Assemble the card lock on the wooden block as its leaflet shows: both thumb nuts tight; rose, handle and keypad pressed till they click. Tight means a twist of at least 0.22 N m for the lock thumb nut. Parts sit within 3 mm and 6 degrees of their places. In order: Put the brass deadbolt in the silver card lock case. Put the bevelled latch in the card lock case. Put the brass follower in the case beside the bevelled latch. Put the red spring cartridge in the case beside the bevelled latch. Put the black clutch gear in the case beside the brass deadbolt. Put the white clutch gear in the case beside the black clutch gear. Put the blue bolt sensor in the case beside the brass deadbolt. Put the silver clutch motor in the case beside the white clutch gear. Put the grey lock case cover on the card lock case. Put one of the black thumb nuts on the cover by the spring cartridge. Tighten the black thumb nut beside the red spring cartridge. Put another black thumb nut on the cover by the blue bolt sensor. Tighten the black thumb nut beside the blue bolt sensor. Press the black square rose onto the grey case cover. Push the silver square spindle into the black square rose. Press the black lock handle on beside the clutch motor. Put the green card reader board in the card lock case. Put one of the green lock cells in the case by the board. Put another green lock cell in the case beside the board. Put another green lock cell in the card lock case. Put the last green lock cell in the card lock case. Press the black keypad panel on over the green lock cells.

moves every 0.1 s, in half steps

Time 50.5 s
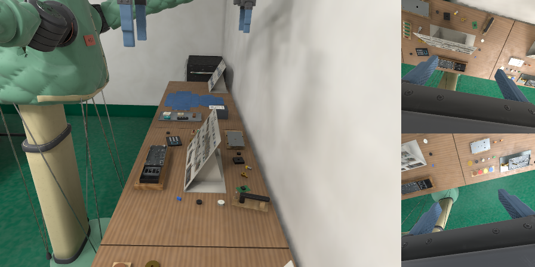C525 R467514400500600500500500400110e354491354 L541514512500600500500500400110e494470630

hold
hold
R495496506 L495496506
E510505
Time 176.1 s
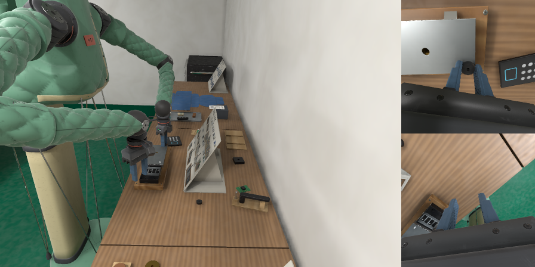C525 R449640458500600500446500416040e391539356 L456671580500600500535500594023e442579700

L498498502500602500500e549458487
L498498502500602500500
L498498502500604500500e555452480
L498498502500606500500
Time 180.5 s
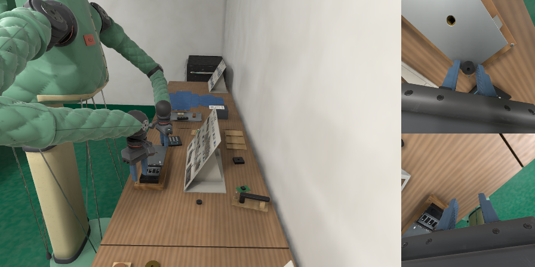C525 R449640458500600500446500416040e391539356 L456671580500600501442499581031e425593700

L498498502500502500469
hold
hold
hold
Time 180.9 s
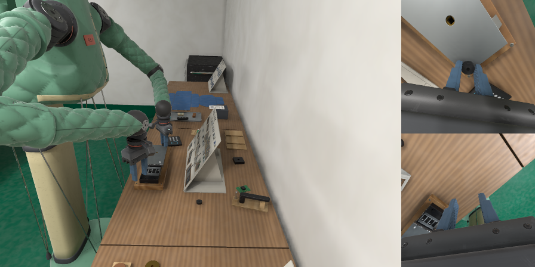C525 R449640458500600500446500416040e391539356 L456671580499600501442499582023e425593700

L500498500498504498500
L500498500498538500500
L500498500500578500500e543470500
L500498500498600500500
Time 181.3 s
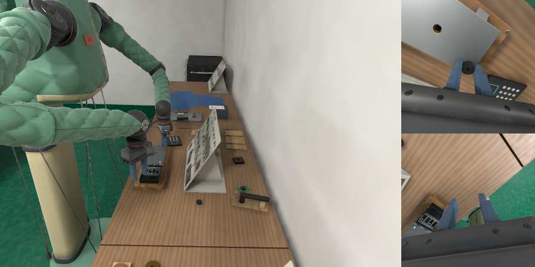C525 R449640458500600500446500416040e391539356 L456671580500600501469499595023e430590700

L500498500498602500500
L498498500500602500500e550460495
L498498500498604500500
L498498500498606500500e553456492
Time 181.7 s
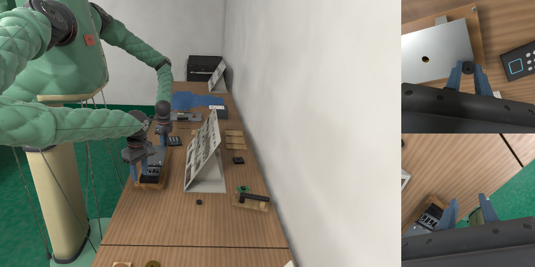C525 R449640458500600500446500416040e391539356 L456671580500600501552499585023e439582700

L498498500500602500500
L500498500500606500500
L500498500498604500500e550456485
L498498500498604500500
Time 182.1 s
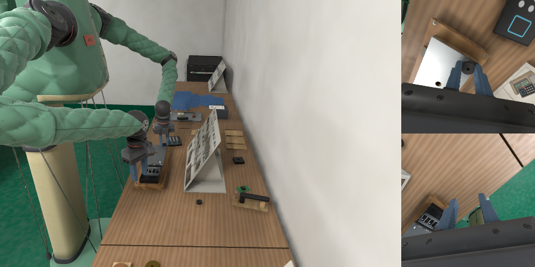C525 R449640458500600500446500416040e391539356 L456671580500600501597500523023e449573698

L498498500500604500500
L498498500500602502500e553452478
L498500500500604502500
L498500500500604500500e557448470
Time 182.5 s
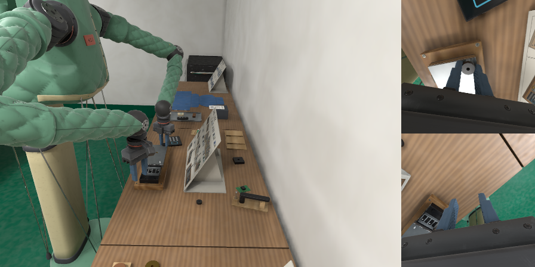C525 R449640458500600500446500416040e391539356 L456671580500600501591500458023e459563694

L498500500500604500500
L498500500500602502500e559444460
L500500500500602502500
L500500500500580500500e524478480
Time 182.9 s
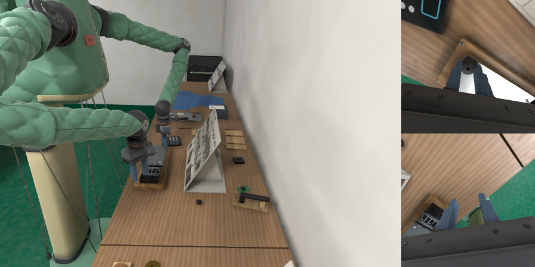C525 R449640457500600500446500416040e391539356 L456671580500600501529501404023e471551686

L500498500500556500514e493510505
L498498502500530500508
hold
L500498500
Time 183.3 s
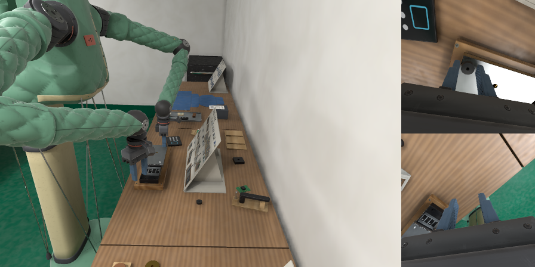C525 R449640458500600500445500416040e391539356 L456671580500600501510501401031e470552687

hold
hold
hold
hold
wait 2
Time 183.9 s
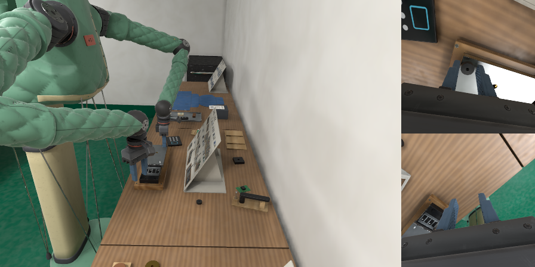C525 R449640458500600500446500416040e391539356 L456671580500600501510501401031e470552687

L497500504
hold
L498498502
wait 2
L498498502498486500500
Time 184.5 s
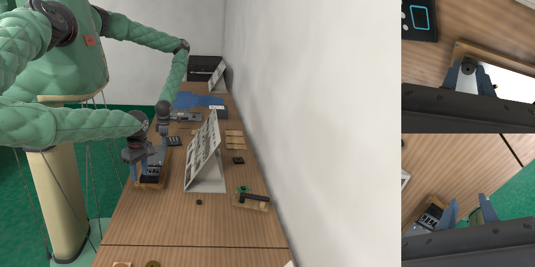C525 R449640458500600500446500416040e391539356 L456671580500600501510501401031e470552687

L498498502498466500500
L495498503500436500500
L496498501500414500500
L498498502500404498500
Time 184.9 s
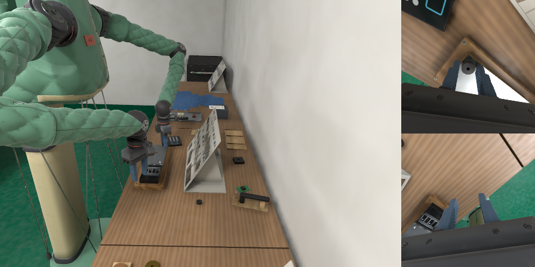C525 R449640458500600500446500416040e391539356 L456671580499600500553500415031e462560693

L498500502500402498500e456548518
L498500502500400500500
L500498502500402500500
L498498502500400498500e457544514
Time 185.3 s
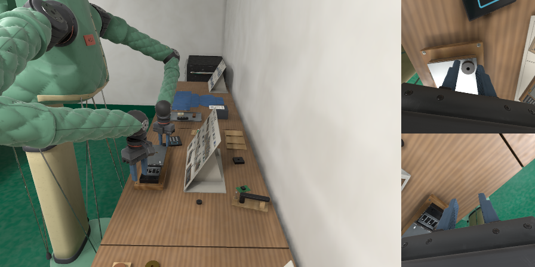C525 R449640457500600500446500416040e391539356 L456671580499600501596501473031e452570697

L498498502500400498500
L498500502500402498500e460540507
L498500502500400498500
L498498502498400498500
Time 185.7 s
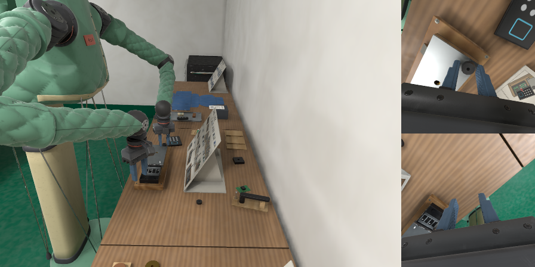C525 R449640458500600500446500416040e391538356 L456671580500600501588500547031e442579699

L498498502498400498500e460538505
L498498502500402500500
L498498500500404500500
L498500502500402498500e460536496
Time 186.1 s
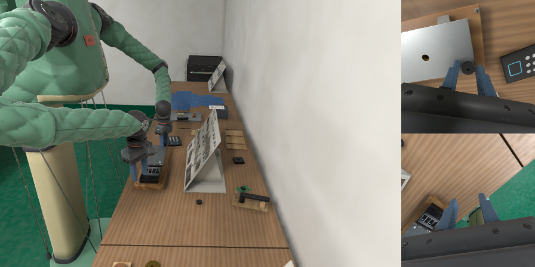C525 R449640458500600500446500416040e391539356 L456671580499600500531500595031e432588701

L498500502500402498500
L500498502500400500500
L498498502500406500500e463536493
L498498502500426498500
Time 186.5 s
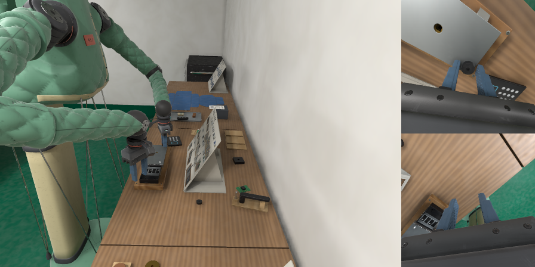C525 R449640458500600500446500416040e391539356 L456671580499600500459500591031e422596700

L500498502500452498500
L500498502500474500500
L498500502500492500500
hold
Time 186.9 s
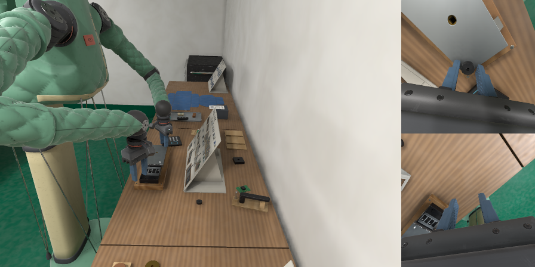C525 R449640458500600500446500416040e391539356 L456671580500600500439500579031e419598699

L498498502500500500469
hold
hold
hold
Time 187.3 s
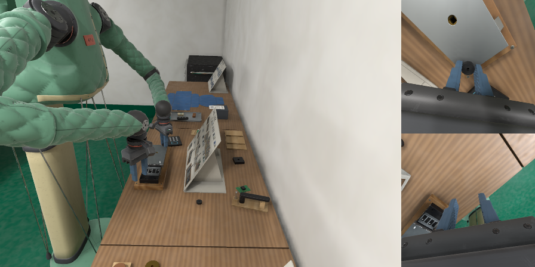C525 R449640458500600500446500416040e391539356 L456671580500600500439500579024e419598699

L498498502500508500500
L498498502500544500500
L498498502500582500500e546466503
L498498502500600500500
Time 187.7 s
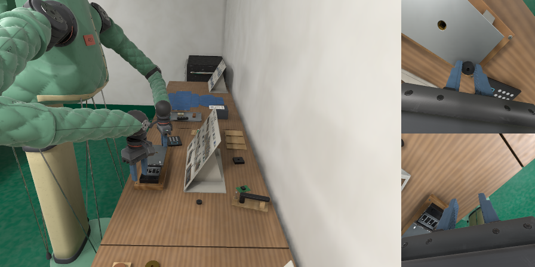C525 R449640458500600500446500416040e391539356 L456671580500600500466500594023e424595700

L498498502500606500500
L498498502500604500500e553460500
L498498502500602500500
L498498502500604500500
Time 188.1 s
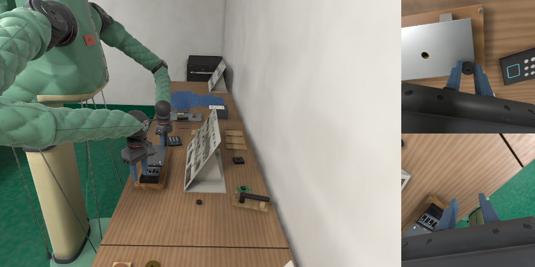C525 R449640458500600500446500416040e391539356 L456671580500600500543500590023e434586700

L498498502500606500500e550460493
L498498502500604500500
L498498502500604502500
L498498502500604502500e554456486
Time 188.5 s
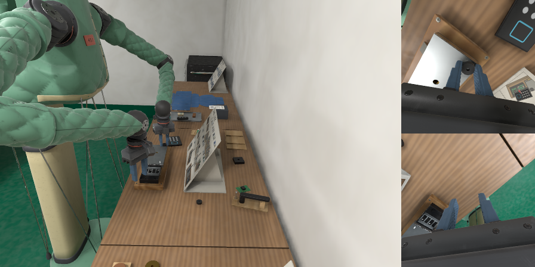C525 R449640458500600500446500416040e391539356 L456671580500600500594500533023e444577699

L498498502500604500500
L498498500500604500500
L498498502500606500500e555452478
L498498502500602500500
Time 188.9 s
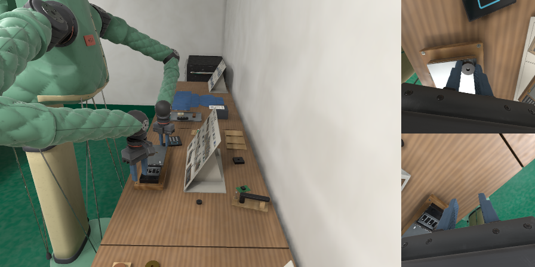C525 R449640458500600500446500416040e391539356 L456671580500600500594500465023e454567696

L498498502500604500500
L498498502500602500500e555448468
L498498502502598500500
L498498502502576500500
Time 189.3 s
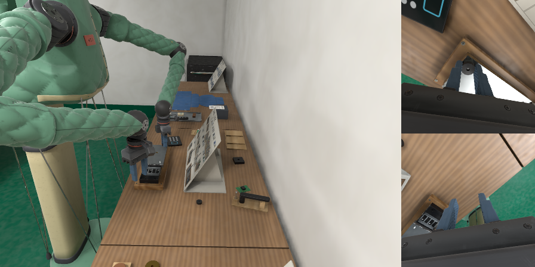C525 R449640457500600500446500416040e391539356 L456671580500600500533500406023e465556691

L498498502500550500515
L496498501500526500508
hold
hold
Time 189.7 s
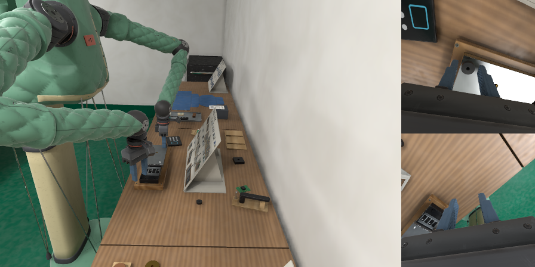C525 R449640457500600500446500416040e391539356 L455671580500600500510500400033e469553688

L500498502
hold
hold
hold
hold
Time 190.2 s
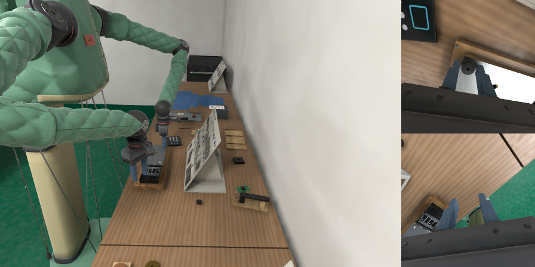C525 R449640457500600500446500416040e391539356 L456671580500600500510500401031e469553688

L498498502500486500500
L498498502500466500500
L498498502500438500500
L497498504500414500500e463540521
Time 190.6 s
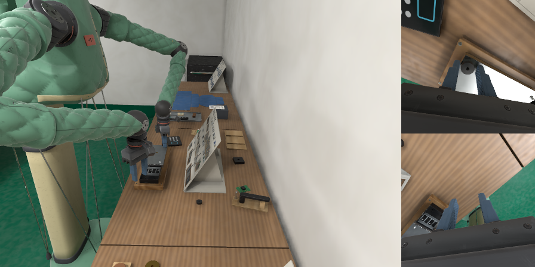C525 R449640457500600500446500416040e391539356 L456671580500600500536500407031e465558691

L497498504500402500500
L498498502500400498500
L498498502500400498500e454546518
L498498500498400498500
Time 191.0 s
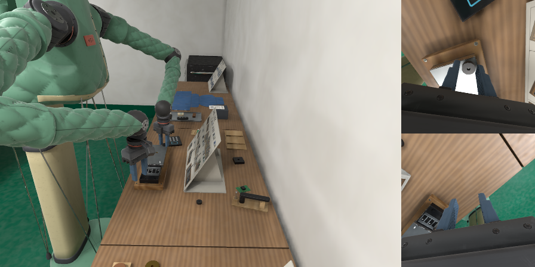C525 R449640458500600500446500416040e391539356 L455671580500600501586501448031e454568696

L500500502498402498500
L497500504500400500500e459540510
L498498502500404500500
L500498500500404498500
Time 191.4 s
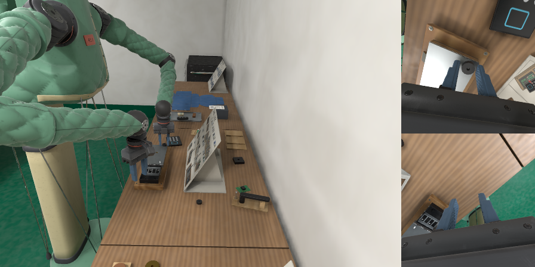C525 R449640458500600500446500416040e391539356 L456671580499600500596500529031e445577699

L498500502500400498500e460540505
L498498502500400498500
L500498502500402500500
L498498502498402500500e462536499
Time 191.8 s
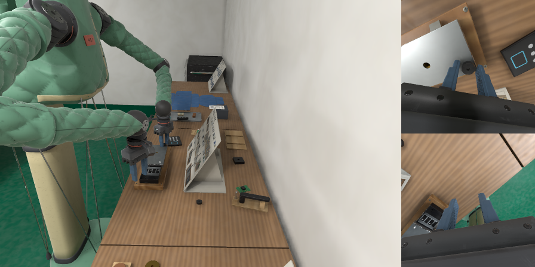C525 R449640458500600500446500416040e391539356 L456671580499600500550500587031e435586700

L498500502500402498500
L498498500500400498500
L498498502500402498500
L498498502500404500500e461534492
